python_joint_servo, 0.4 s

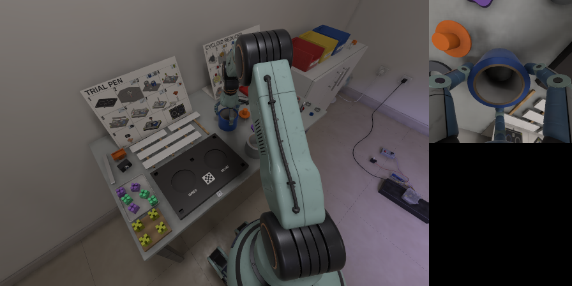R joints 30 45 79 6 49 -124, 496 -304 66, 0 0 -100, 0 100 0, 97, tips 0 -59 147, 48 26 147, -49 26 147. Torso joints 270. Base. Camera 30 163 710, 46 -38 -80, -63 -78 0
arm.servo_j([0.531, 0.786, 1.375, 0.096, 0.862, -2.163])
arm.gripper.move(0.097)
arm.move_thumb(0.000, -0.059, 0.147)
arm.move_index(0.048, 0.026, 0.147)
arm.move_middle(-0.049, 0.026, 0.147)
torso.move(0.270)
base.move(0.000, 0.000, 0.000)

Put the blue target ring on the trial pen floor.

arm.servo_j([0.527, 0.728, 1.415, 0.094, 0.877, -2.156])
arm.gripper.move(0.082)
arm.move_thumb(0.000, -0.050, 0.147)
arm.move_index(0.031, 0.017, 0.146)
arm.move_middle(-0.032, 0.018, 0.146)
